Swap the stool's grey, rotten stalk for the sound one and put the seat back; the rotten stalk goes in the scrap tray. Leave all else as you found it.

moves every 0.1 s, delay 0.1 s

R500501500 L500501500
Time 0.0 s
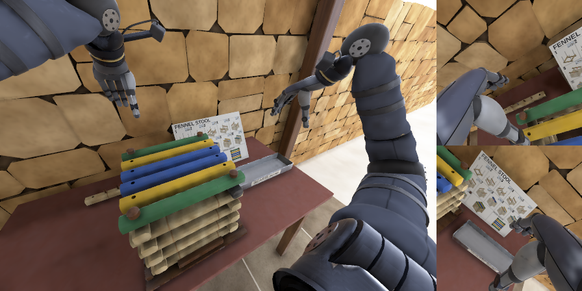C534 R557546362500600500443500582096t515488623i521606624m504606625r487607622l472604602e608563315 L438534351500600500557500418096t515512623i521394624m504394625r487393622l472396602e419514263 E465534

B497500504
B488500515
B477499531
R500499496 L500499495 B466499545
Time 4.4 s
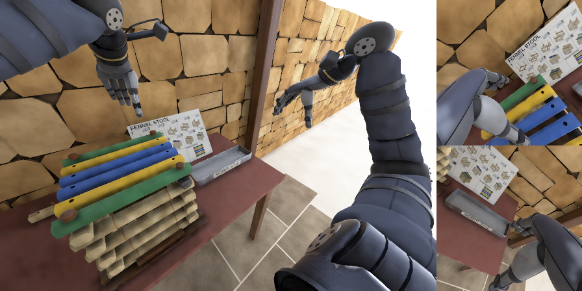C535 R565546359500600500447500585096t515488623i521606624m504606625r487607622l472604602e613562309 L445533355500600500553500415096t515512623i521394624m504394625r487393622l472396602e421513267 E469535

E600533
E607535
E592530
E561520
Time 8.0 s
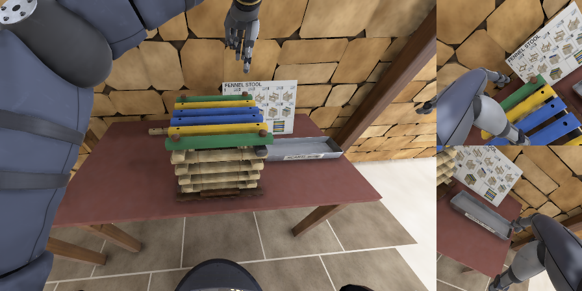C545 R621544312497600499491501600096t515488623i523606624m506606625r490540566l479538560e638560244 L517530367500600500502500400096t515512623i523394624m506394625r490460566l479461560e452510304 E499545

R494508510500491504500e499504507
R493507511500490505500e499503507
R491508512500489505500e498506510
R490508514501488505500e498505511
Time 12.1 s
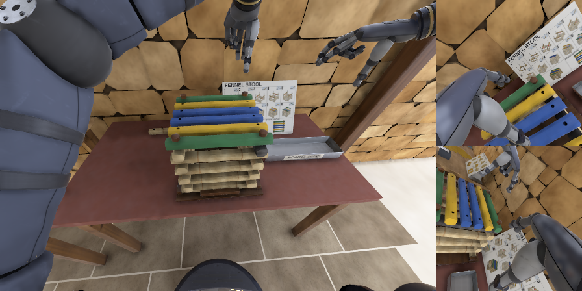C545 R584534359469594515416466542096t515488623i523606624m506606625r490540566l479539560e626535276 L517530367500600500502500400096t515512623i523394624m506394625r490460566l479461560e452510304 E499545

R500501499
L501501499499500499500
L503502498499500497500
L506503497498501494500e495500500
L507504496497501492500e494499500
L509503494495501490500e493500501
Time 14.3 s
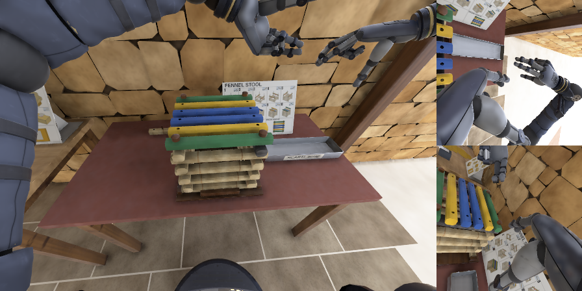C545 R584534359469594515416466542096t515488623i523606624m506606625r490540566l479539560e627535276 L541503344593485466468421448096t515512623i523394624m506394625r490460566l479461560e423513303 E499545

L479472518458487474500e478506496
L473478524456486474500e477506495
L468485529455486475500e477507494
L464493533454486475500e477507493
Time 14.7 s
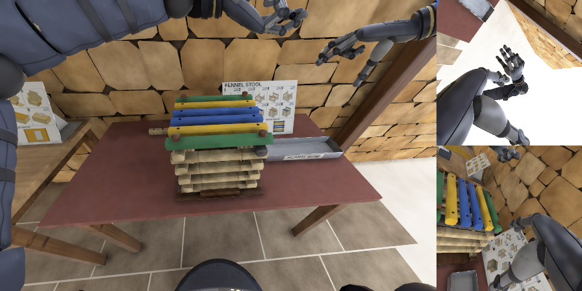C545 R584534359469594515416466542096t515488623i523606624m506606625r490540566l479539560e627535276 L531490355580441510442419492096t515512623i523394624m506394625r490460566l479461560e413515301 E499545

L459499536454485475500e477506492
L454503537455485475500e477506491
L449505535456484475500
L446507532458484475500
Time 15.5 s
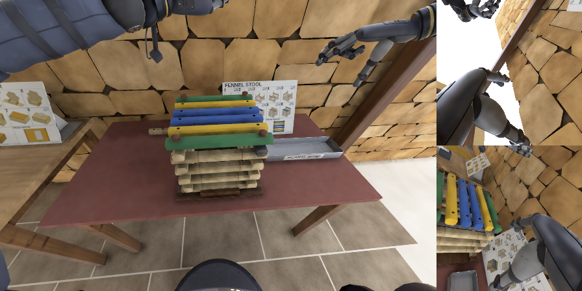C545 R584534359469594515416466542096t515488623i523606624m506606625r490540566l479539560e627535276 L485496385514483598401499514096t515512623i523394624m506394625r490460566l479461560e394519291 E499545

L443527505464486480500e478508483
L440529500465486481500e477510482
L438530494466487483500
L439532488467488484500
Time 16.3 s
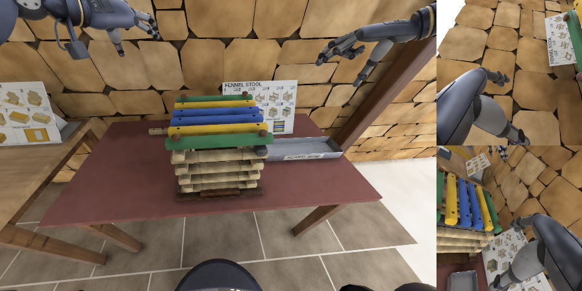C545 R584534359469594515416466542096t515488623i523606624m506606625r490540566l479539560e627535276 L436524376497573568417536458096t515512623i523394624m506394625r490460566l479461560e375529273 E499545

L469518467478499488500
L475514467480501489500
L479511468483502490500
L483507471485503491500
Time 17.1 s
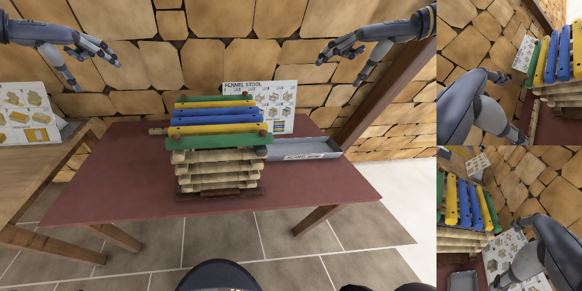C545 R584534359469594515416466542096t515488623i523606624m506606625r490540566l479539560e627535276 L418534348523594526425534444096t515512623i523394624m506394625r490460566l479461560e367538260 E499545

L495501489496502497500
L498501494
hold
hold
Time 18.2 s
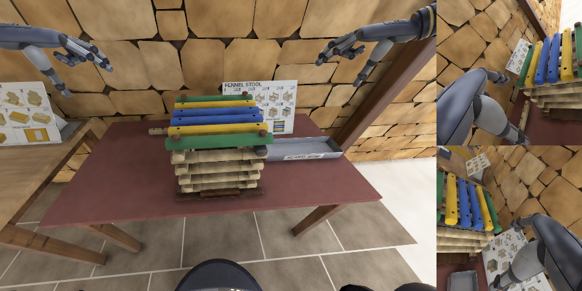C545 R584534359469594515416466542096t515488623i523606624m506606625r490540566l479539560e627535276 L417534344527594521425534444096t515512623i523394624m506394625r490460566l479461560e366539258 E499545

R496502498500502499500 L506502501
R491504495499505499500t500504501i500497501m500496500 L514504503t500496501i500506501m500504500
R485507491497508498500t500509503i500492503m500495501l500500499 L526507506500501500500m500505500e504494509
R480510489496512498500t500502501i500494501m500497500l501500500 L537510509500502500500t500492501i500507501m500508500e506493513
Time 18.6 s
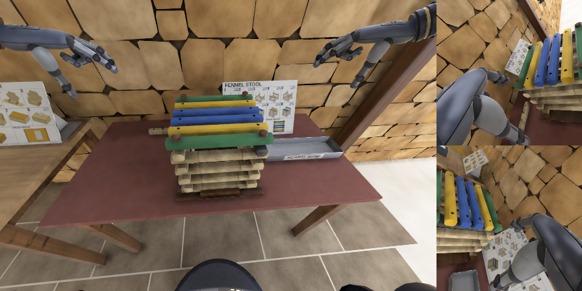C545 R580535357472595515419468549096t515492624i523602625m506603626r490540566l478539559e628536273 L423536346527594521425534444095t515509624i523400625m506397625r490460566l479461560e367538260 E499545

R474511487496515497500t500503501i500498501 L545511511500502500500t500493500i501505500m500505500e508494518
R471512485496516497500t500511502i500499500m500495500r500501499l500500499 L548512512500502500500t500491500i501509500m500508500e511493523
R470512484495516497500t500502500i501504499m500497500r500501500l500499500 L549511513500502499500t500494500i500504500m500502500e513492524
R470512484495516497500t500505499i501497499m500492500 L549511514500502499500t500490501i500504500m500506500r500500499l500500499e515493526
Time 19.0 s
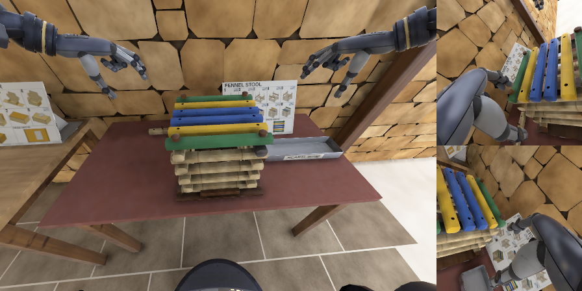C545 R568540351480597514431476568084t515500626i523598626m506599626r490540565l479539559e631535268 L443540351528594519423534446077t515499624i524408625m506405625r490460566l479461560e371534269 E499545

R470512485495516497500t500498499i500493499m500496500r500500501l500500501 L549511514500502500500t500496500i500503500m500503500r499500500e517493527
R470512485495516497500t500504499i500492499m500493500 L549512513500502500500t500490500i500511500m500511500e519492527
R470512485495516497500i500498500 L549512512500502500500t500490500i500511500m500512500e521493527
R470512485495516497500t500506500i500496500m500492500 L549512512501502499500t500490500i500511500m500512500e523491526
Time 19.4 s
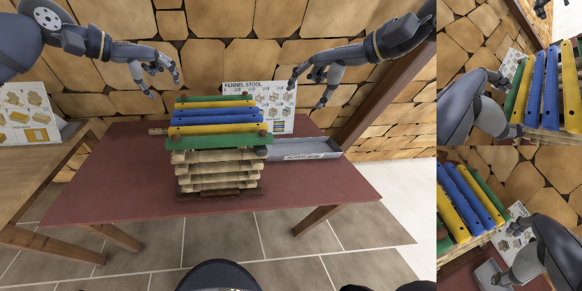C545 R556545344488599511449484584075t515502625i524591626m506591626r490540566l478539560e629532269 L464545357528594518421533449057t515489625i524418626m506415625r489460566l478461559e380531282 E499545

R470512485495516497500t500504500m500495500 L549512513501502499500t500490500i500512500m500512500r501500500e526492527
R470512486495517497500t500508500i500494500m500495500 L549511513t500491500i500512500m500512500
R471512486495517497500t500509500i500496500m500495500 L549512512500502500500t500491500i500513500m500512500
R471512485495516497500i500493500m500495500 L548512512t500490500i500513500m500512500
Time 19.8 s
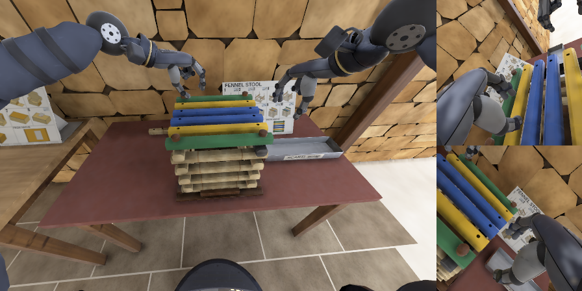C545 R543550338495600506470493595060t515510625i524586626m506585626r490540566l478539560e623523275 L486549363529594517420534451031t515477625i524432626m506430625r490460566l479461559e392528294 E499545

R472512485495515497500i500491500m500495500 L543515512501502499500t500489500i500506500m500512500l500500501e530498522
R475511487496513497500t500503500i500496500m500495500 L535519509t500489500i500506500m500506500
R482507491497510498500t500503500i500496500m500495500e480482512 L521519505t500496500m500504500
R488505494498506499500t500503500e486487506 L508515502500500500500t500497499i499504499m500503499
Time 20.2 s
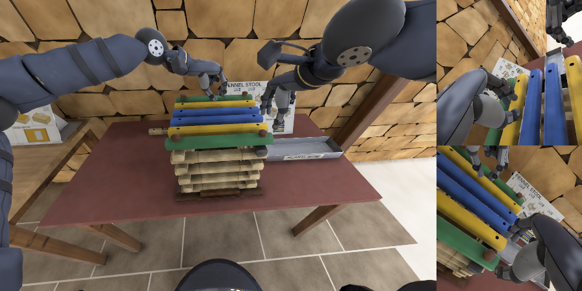C545 R533555332500600501489499599049t515515625i524579626m506578626r490540566l478539560e613515282 L501557367530594517419534453009t515466625i524442626m506441626r490460566l478461560e403529301 E499545

R494503497t500506499i500495499m500496499r500500499l500500499 L502508500i500501500m500502500
Rt501517497i499490498m500491498r500500497l501500497
R500501499500500500500t500501500i501500500m501500500r500499500l501500500
Ri500503501m500503501r500500501
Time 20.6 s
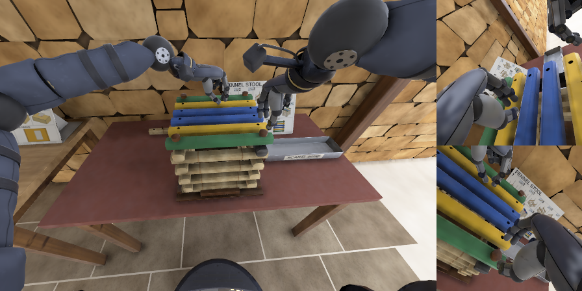C545 R532555331500600500491500600031t516526623i523571625m506571624r490540564l479539558e612513283 L502558367530594516419534453007t516464624i524442626m506443626r490460566l478461560e403529302 E499545

R500500500t499492501 L499501500
Ri500502500
hold
R500504500 L500505500
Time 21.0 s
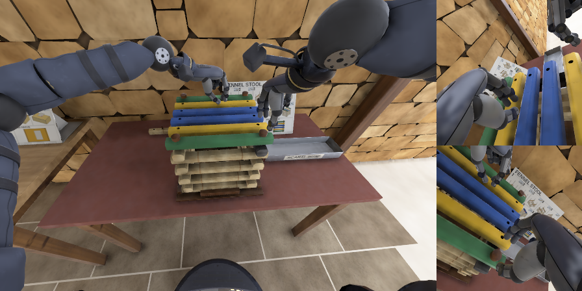C545 R532555331500600500491500600043t515518624i524576625m506576626r490540566l479539560e612513283 L502558367530594516419534453006t516464624i524442626m506443626r490460566l478461560e403529302 E499545

R500509500 L500511501
R500516500499500500500 L499514501
R501521500 L499514501
R501521500 L500512501
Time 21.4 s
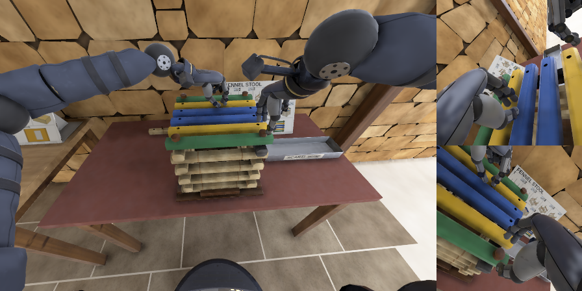C545 R532561331501600499491501600043t515518624i524576625m506576626r490540566l479539560e612515284 L501563367530594516419534453006t516464624i524442626m506443626r490460566l478461560e403532302 E499545

R501516500 L501510500
R500510500t500509500i500491500m500491500 L501509499t499501501
R500506501t500512500i500488500m500487500
Rt500512500i500487500m500487500 L501508501t500504502i500500499
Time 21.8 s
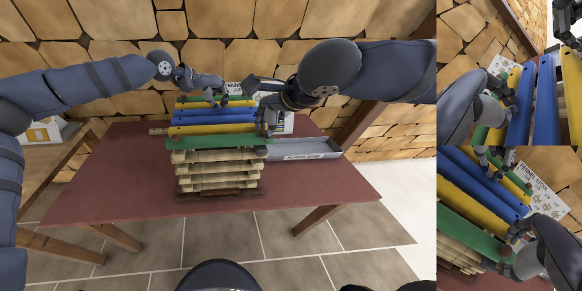C545 R532565332501600500491500600029t515525624i524569626m506568626r490540566l479539560e613517286 L501564367530594517419535453002t515460623i524442626m506443626r490460566l478461560e402533303 E499545

Rt500510500i500488500m500488500 Lt500506502
Ri500494499m500494499 L501507501500500501500t500507503
Rt500500499i500499499m500498498 Lt499508503
Rt501509497i499496498m500495497r500500499l500500499 Lt499509503
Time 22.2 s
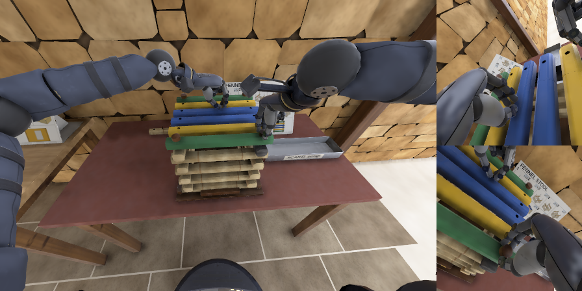C545 R532565332500600500491500600018t515529625i524562626m506562626r490540566l479539560e613517286 L501564367530594517419535453001t516459624i524443625m506443626r490460566l478461560e402532303 E499545

Rt502518494i498491497m500491496r500500497l500500497 Lt499510503
R500500501t502523492i498489496m500488495 Lt499511502
R500497501r500500497l501500497 Lt499512502
R500494501i498489496r500500497 Lt499512502
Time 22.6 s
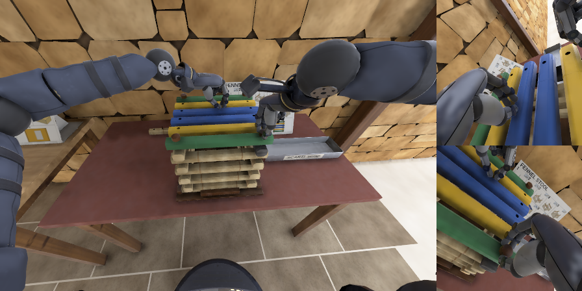C545 R532565331501600499491501600016t516531624i524561625m507561626r490540563l479539557e613517286 L501564367530594517419535453002t515460624i524443625m506443626r490460566l478461560e402532303 E499545

R500491501m499488494r500500497l501501498 Lt499513503
R500488500t501518494i498493498m499489495r500500497l500500498
R500482501t500514496i499494499m499490496r500500497l500500498 Lt499514503
R500480501l500500498e498490495
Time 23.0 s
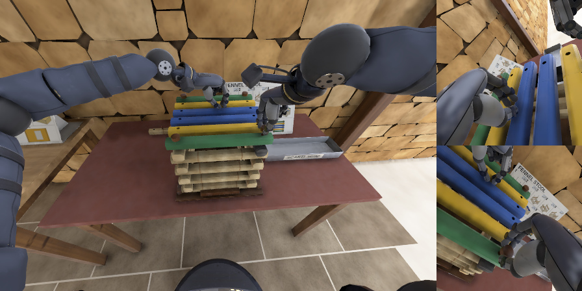C545 R532559332500600500491500600015t516531624i524559625m507561625r490540559l479539554e612515285 L501564367530594518419535453003t515461624i524443625m506443626r490460566l478461560e402532303 E499545

R500483501r500501498l500501498
R499489501t500515495 Lt499515502
hold
Rm499491496r499501499l500501499 Lt499516503
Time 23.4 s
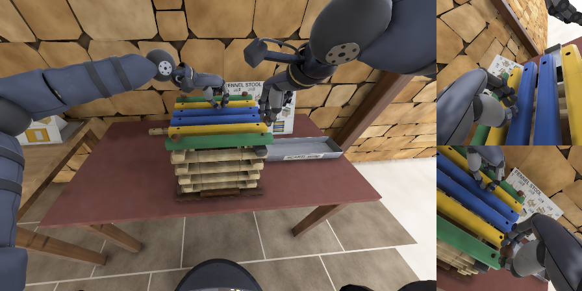C545 R532553332500600500491500600015t516531624i524559625m507561626r491541557l479540552e612513284 L502564368530594518419535453004t515462623i524442625m506443626r490460566l478461560e402532303 E499545

hold
Lt499516503
Rr500501499
L499509500t499517503
R500502502
hold
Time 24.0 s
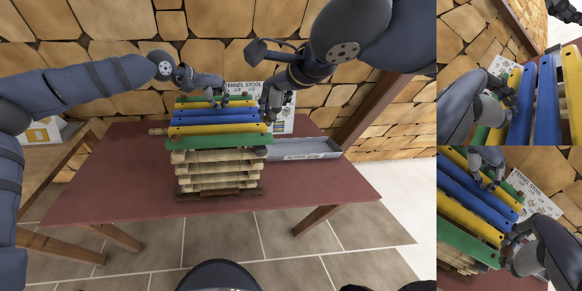C545 R532554332500600500491500600015t516531624i524559625m506561626r490542556l478541551e612513284 L502564368530594518419535453005t515462624i524442625m506443626r490460566l478461560e402532303 E499545

hold
Lt499518504
hold
R501501501
R507502502 Lt499519503
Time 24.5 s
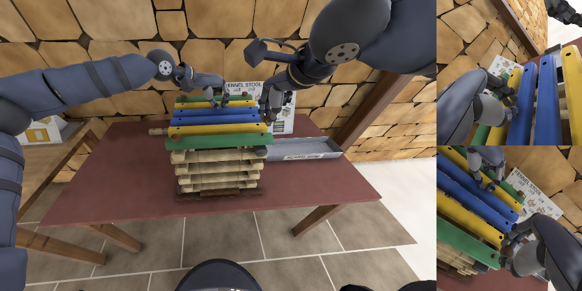C545 R532554332500600500491500600015t516531624i524559625m506561626r490542556l478541551e612513284 L502564368530594518419535453005t515462625i524443625m506443626r490460566l478461560e402532303 E499545

R515504504
R529510505 Lt499519502
R540518506
R541531506 Lt499520502
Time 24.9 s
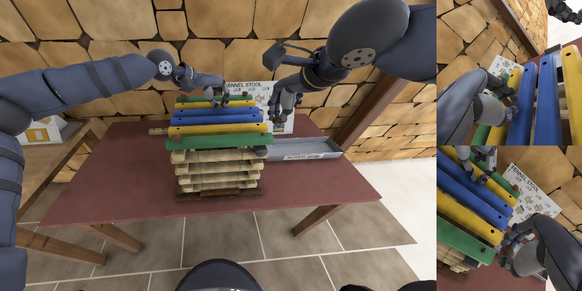C545 R544557334500600500491500600015t516531624i524559625m506561626r490542556l478541551e620521278 L502564367530594518419535453005t515463624i524443625m506443626r490460566l478461560e402532303 E499545

R535542506e524529479
R525549504t500516495m500490496r500501500e519527483
R516553502e514526489 Lt500518503
R510556502t500512496l500501500e509525495
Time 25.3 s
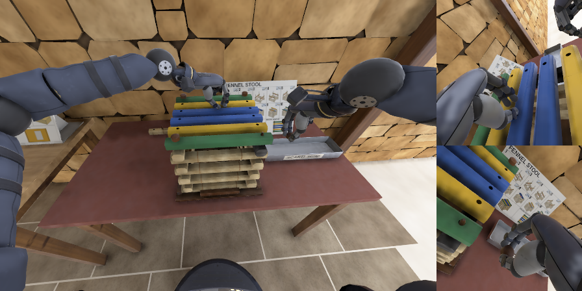C545 R556577335500600499491501600009t516534623i524557625m507560625r490543556l478541551e629533271 L502564368530594518419535453007t515465624i524442625m506443626r491460566l478461560e402532303 E499545

R507557502e505520498
R503558502t500512496m499490495 Lt500516503
R500557501t500515495i499497498m499489495
R499557500t500517494i499496498m499487494 Lt500515503
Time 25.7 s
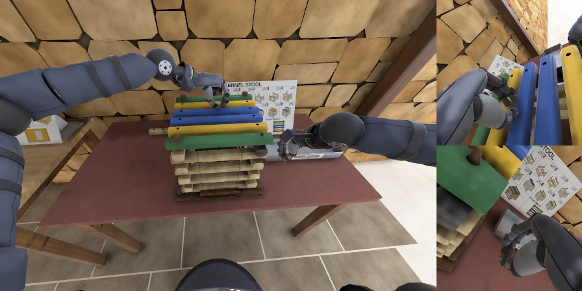C545 R558602336500600499491501600010t516533623i523555624m506561626r490543556l478542551e630542272 L502564368530594518419535453007t515465624i524442625m506443626r491460566l478461560e402532303 E499545

R500558500t500518494e497518510
R500558501e497517511
R500557501t499519493i499497499e495518513 Lt500515503
R500550500
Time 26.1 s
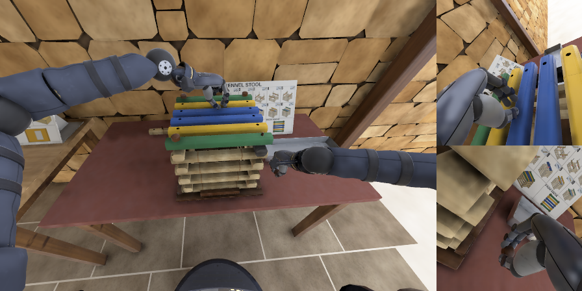C545 R558626336500600499491501600011t516533624i524556624m506562626r490543556l478542551e628550277 L502564368530594518419535453006t515464624i524442625m506443626r491460566l478461560e402532303 E499545

R500540500
R500528500 Lt500514502
R499517500t499514495i499497499m500488495
R499509501t500505499i500499500m500496499
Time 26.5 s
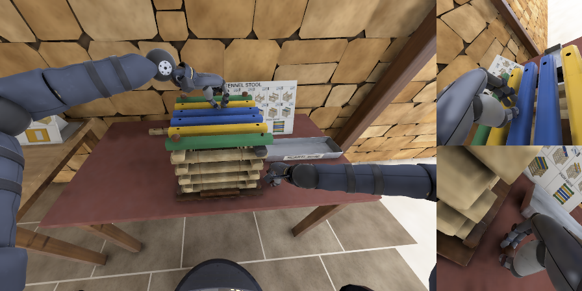C545 R558639335500600499491501600012t516533624i524556624m506562626r490543556l478542551e626556280 L501564368530594518419535453006t515464624i524442625m506443626r491460566l478461560e402532303 E499545

R500504501t500499500i500501500m500501500
R500502501t500498500i500502500m500502500
Rt500498500i500503500m500503500
R500502501t500497500i500504500m500504500
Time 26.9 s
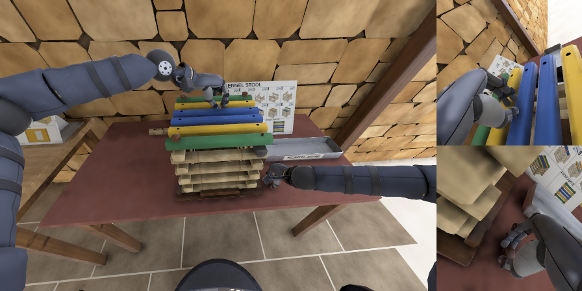C545 R558640335500600500491500600017t516529624i524559624m506564626r490543556l478542551e626556281 L501564368530594518419535453006t515464624i524442625m506443626r491460566l478461560e402532303 E499545

Rt500488500i500514501m500513499r500498503l501498502 Lt499514502
Ri500514501m500514499r500497504l500499503
Rt500493500m501512498r500498507l500499504
Ri500505500m500502500l500499503 Lt499513503
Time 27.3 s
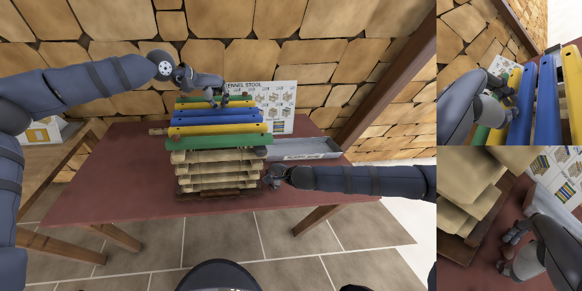C545 R558640335500600500491500600042t515519624i524573625m506578625r490540561l478541554e626556281 L501564367530594518419535453006t515464624i524442625m506443626r491460566l478461560e402532303 E499545

R500500501m500497500r500500504l501497504
R500494501m500496501l501498503
R500486501r500500502
R500472500l500500501e505485493 Le501503501
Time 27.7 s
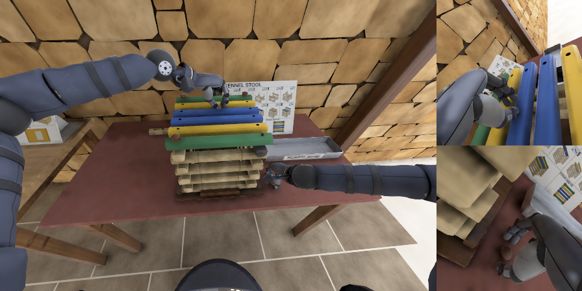C545 R558637335500600500491500600042t515519624i524575625m506575625r490540565l479538558e627555279 L502564367530594518419535453006t515464624i524442625m506443626r491460566l478461560e402532303 E499545

R499458501r500500501l500500501e506479490
R499450500500500500500e508479486
R500447500l500501501e506480486 Lt500513502
R500446501e504481488
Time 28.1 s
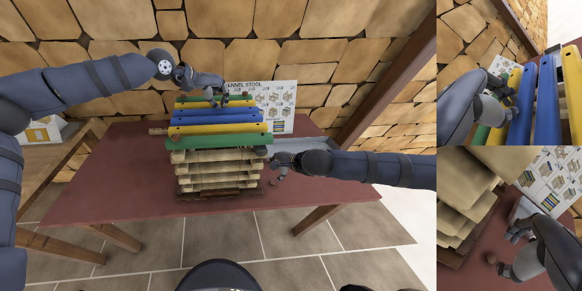C545 R558615335500600500492500600042t515519624i524575625m506575625r490540566l479539559e630546274 L502564367530594518419535453006t515464624i524442625m506443626r491460566l478461560e402532303 E499545

R500446502e504482489
R500447502e501483492
R499447503e500483495
R497448506e496481500 Lt499512503
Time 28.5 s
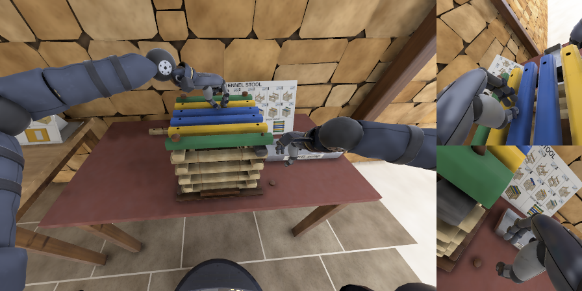C545 R558592335500600500492500600042t515519624i524575625m506575625r490540566l479539560e630538270 L501564368530594518419535453006t515464624i524442625m506443626r491460566l478461560e402532303 E499545

R495449511e493480506
R492450516e489477511
R489453522t500499500i500501500m500501500e484474516
R485458530
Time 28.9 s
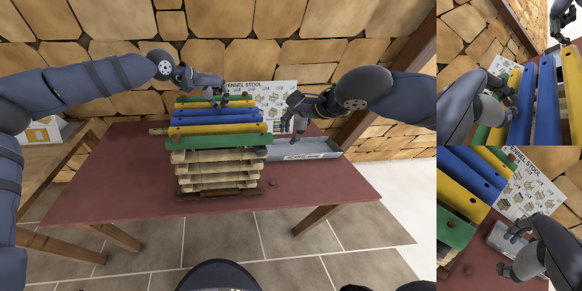C545 R555569342500600500492500600042t515519624i524575625m506575625r490540566l479539560e626528275 L501564367530594518419535453005t515463624i524442625m506443626r491460566l478461560e402532303 E499545

R482464536
R479472542
R476481546
R474489549e463486532
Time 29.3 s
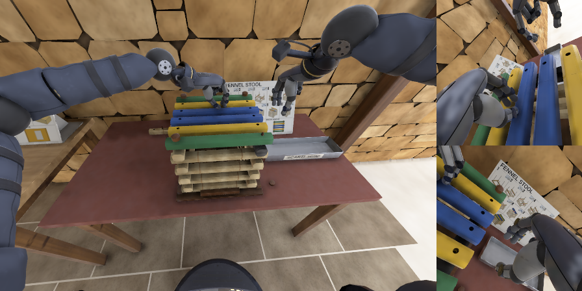C545 R546556358500600499491501600043t515518624i524576625m506576625r490540566l479539560e613520288 L501564367530594518419535453005t515463624i524442625m506443626r491460566l478461560e402532303 E499545

R474495551e461490531
R474499551e460496531
R475503550e459501530
R476504548e458504527 Lt500513502
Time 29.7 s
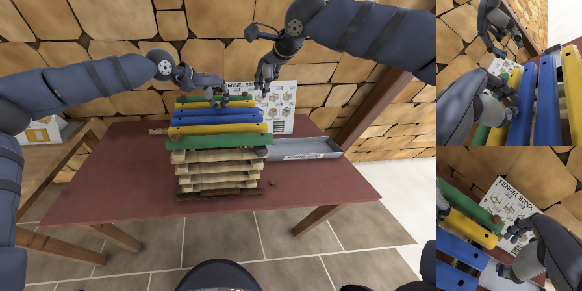C545 R534554379500600499491501600043t515518624i524576625m506576625r490540566l479539560e595518301 L501564367530594518419535453005t515463624i524442625m506443626r491460566l478461560e402532303 E499545

R478505544e459506523
R484504533
R491503522
R497502511
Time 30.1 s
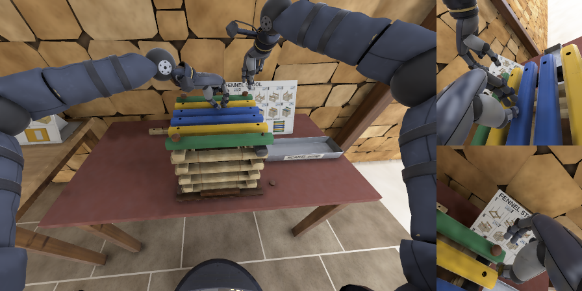C545 R527554393500600499491501600043t515518624i524576625m506576625r490540566l479539560e581520308 L502564367530594518419535453005t516463624i524442625m506443626r491460566l478461560e403532303 E499545

hold
Lt499513502
hold
hold
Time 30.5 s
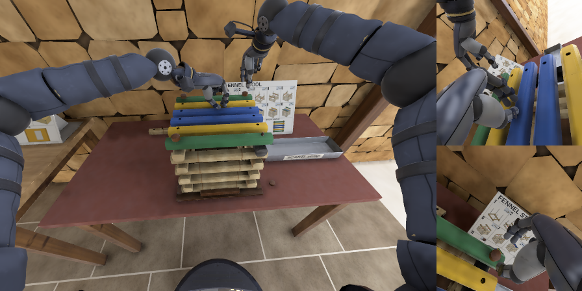C545 R527554394500600500491500600043t515518624i524576625m506576625r490540566l479539560e580520309 L501564367530594518419535453006t515464624i524442625m506443626r491460566l478461560e402532303 E499545

Lt499512503
R500505501
R500510501
R500517501
R500523501
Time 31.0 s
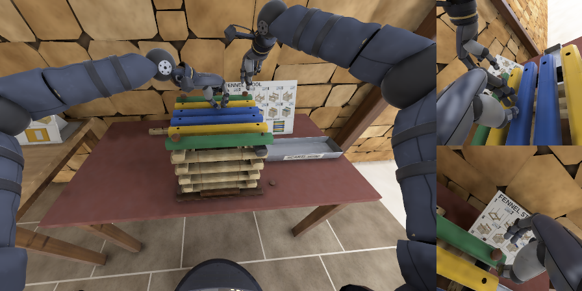C545 R527558394500600500492500600043t515518624i524576625m506576625r490540566l479539560e581521309 L501564367530594518419535453005t515463624i524442625m506443626r491460566l478461560e402532303 E499545

R500523501
R500518501
R500511501t500508500i500492500m500491500
R500507501t500511500i500488500m500488500
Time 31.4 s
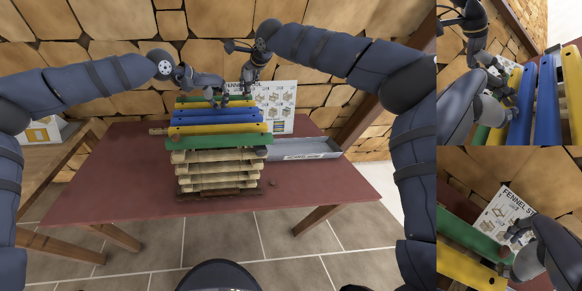C545 R527565394500600500492500600040t515519624i524574625m506574626r490540566l479539560e583524310 L501564367530594518419535453006t515463624i524442625m506443626r491460566l478461560e402532303 E499545

Rt500511500i500488500m500487500
R500503501t500510500i500488500m500488500
Rt499504501i500495500m500494500
R500502501500501500500t500499500i500499500m500498499
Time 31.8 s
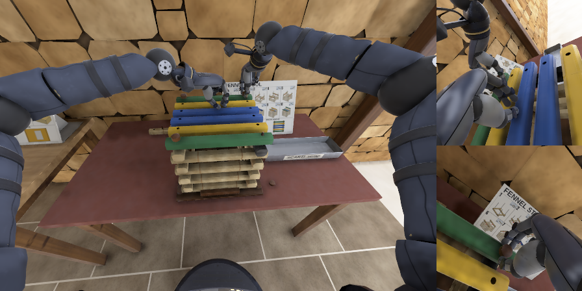C545 R527565394500600500492500600018t515528625i524561626m506561627r490540566l479539560e583525310 L501564367530594518419535453005t515463624i524442625m506443626r491460566l478461560e402532303 E499545

Rt501508497i499496498m500495497r500500499l500500499
Rt502517494i498492497m499491496r500500497l500500497
R500500501t502523492i498489496m499489495l501500497
R500497501r500500497
